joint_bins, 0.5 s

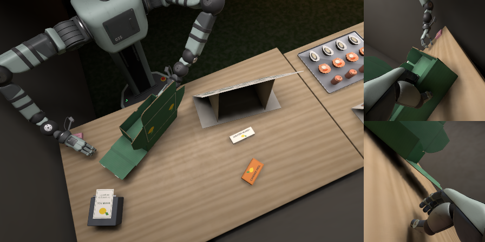R joints 141 68 -32 100 -44 -12 -88, 423 -432 806, 33 17 -93, 83 42 38, 28, tips 13 19 105, 17 60 105, 3 59 105, -10 60 102. L joints 108 26 35 116 -13 8 -90, 424 -14 830, 11 -28 -95, -26 92 -30, 3, tips 12 -35 103, 16 -50 104, 4 -50 104, -10 -49 101. Torso joints 685. Base. Camera 883 -129 1732, -33 15 -93, 54 84 -6

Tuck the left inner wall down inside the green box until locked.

126 116 135 132 141 134 135 186 128 115 128 128 142 128 128 142 128 128 142 128 128 128 128 128 128 128 128 0 128 128 128 128 128 128 128 128 128 128 128 128 128 128 128 128
